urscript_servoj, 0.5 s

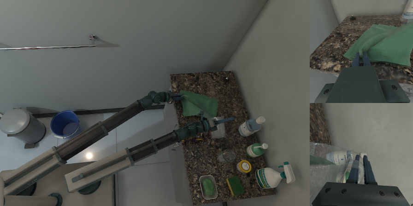R joints 72 121 117 -127 -14 -135, 283 -1011 1038, 13 -98 14, -17 12 98, 11. L joints -60 237 228 31 -33 -35, 523 -790 894, 18 -87 -47, -98 -20 1, 9. Torso joints 517. Camera -75 -443 2075, 43 -12 -90, -11 -99 7
servoj([1.2495, 0.121, 0.117, -2.2219, -0.2364, -2.3480]) # right
rq_move(218) # right
servoj([-1.0512, 0.237, 0.228, 0.5365, -0.5721, -0.6088]) # left
rq_move(226) # left
set_torso([0.517])

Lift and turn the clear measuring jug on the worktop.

servoj([1.2685, 0.121, 0.117, -2.2950, -0.2197, -2.2858]) # right
rq_move(255) # right
servoj([-1.0470, 0.237, 0.228, 0.5280, -0.5706, -0.6055]) # left
rq_move(242) # left
